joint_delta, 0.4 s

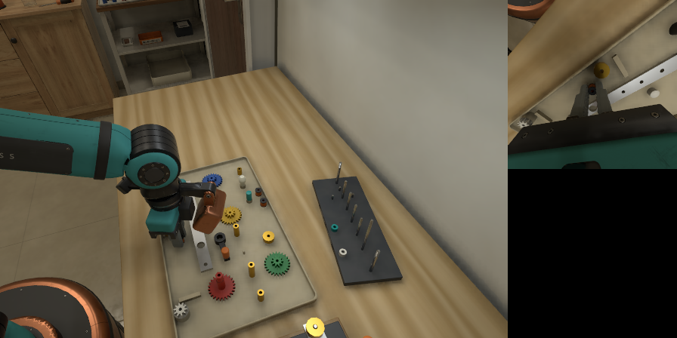R joints -6 -5 120 0 65 21, 568 57 821, 0 0 -100, 26 97 0, 15. Camera 674 -363 1381, 10 72 -69, 98 -18 -4

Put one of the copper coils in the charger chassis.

R502503454502540518485
